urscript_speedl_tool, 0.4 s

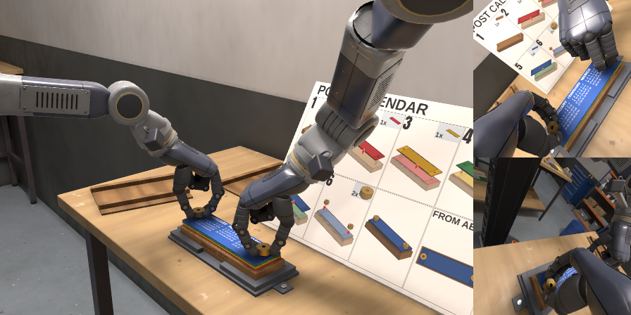R 40 384 670, 0 100 -1, -97 0 22, 16, tips 15 31 124, 24 61 125, 6 64 125, -10 40 59, -21 40 54. L -74 385 804, -1 100 0, -95 -1 -32, 14, tips 16 -32 124, 24 -61 124, 6 -63 125, -10 -40 61, -21 -40 55. Base. Camera 441, 0 33 94, 100 1 0

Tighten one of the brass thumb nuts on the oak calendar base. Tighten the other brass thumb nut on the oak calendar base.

speedl(in_tool([0.000, 0.001, 0.000, -0.01, 0.00, 1.47]), a=5) # right
rq_move(252) # right
set_thumb([0.000, 0.000, 0.000]) # right
set_index([0.000, 0.000, 0.000]) # right
set_middle([0.000, 0.000, 0.000]) # right
set_ring([0.000, 0.002, -0.004]) # right
set_little([-0.002, 0.004, -0.006]) # right
speedl(in_tool([0.001, 0.002, -0.001, 0.01, -0.02, 1.47]), a=5) # left
rq_move(255) # left
set_thumb([-0.002, -0.002, 0.000]) # left
set_index([0.000, 0.000, 0.000]) # left
set_middle([0.000, 0.000, 0.000]) # left
set_ring([0.000, -0.003, -0.006]) # left
set_little([-0.001, 0.001, -0.006]) # left
set_base([0.000, 0.000, 0.000])
